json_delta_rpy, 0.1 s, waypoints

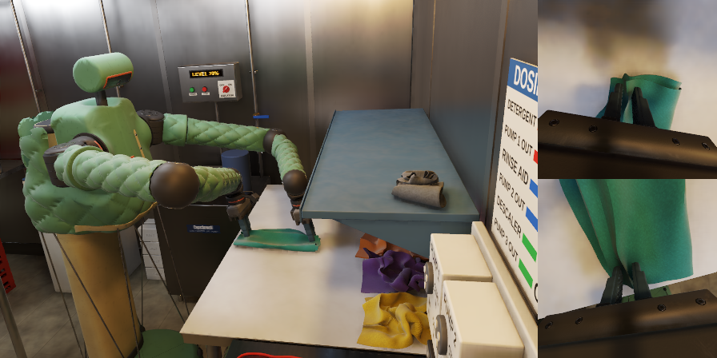R 567 12 918, 22 -1 -97, -2 -100 0, 16. L 809 9 918, 24 0 -97, 0 -100 0, 16. Base. Camera 1104 -1336 1646, -29 89 -34, 96 28 -8

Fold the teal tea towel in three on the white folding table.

{"right": {"position": {"x": -0.2, "y": -0.2, "z": -4.0}, "rotation": {"roll": 0.1, "pitch": 0.3, "yaw": 0.1}, "grip": 0.07}, "left": {"position": {"x": 0.0, "y": -0.3, "z": -3.8}, "rotation": {"roll": -0.1, "pitch": -0.2, "yaw": -0.4}, "grip": 0.08}, "base": {"forward": -0.2, "left": 0.0, "turn_left": 0.0}}
